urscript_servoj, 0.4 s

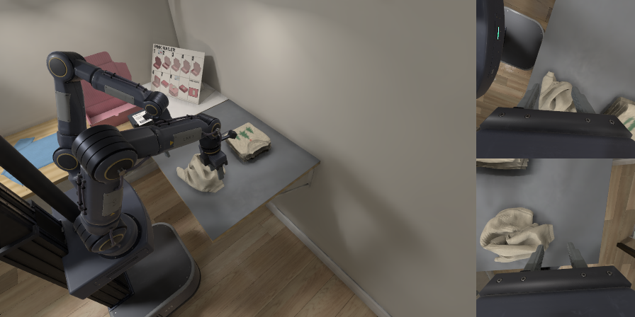R joints -5 23 3 96 -23 66 18, 465 -210 925, 0 0 -100, 0 -100 0, 47. L joints -25 30 14 99 -25 67 -22, 396 14 931, 0 1 -100, 95 30 0, 65. Torso joints 430. Base. Camera 225 -729 1582, 38 57 -73, 79 -61 -7
servoj([-0.0868, 0.4053, 0.0469, 1.6679, -0.4035, 1.1496, 0.3123]) # right
rq_move(146) # right
servoj([-0.4320, 0.5262, 0.2457, 1.7309, -0.4385, 1.1650, -0.3802]) # left
rq_move(105) # left
set_torso([0.430])
set_base([0.000, 0.000, 0.0000])

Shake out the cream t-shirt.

servoj([-0.0621, 0.4942, 0.0243, 1.7083, -0.4288, 1.0151, 0.3266]) # right
rq_move(155) # right
servoj([-0.4258, 0.6305, 0.2722, 1.8231, -0.5194, 1.0017, -0.5035]) # left
rq_move(112) # left
set_base([0.000, 0.000, -0.0003])
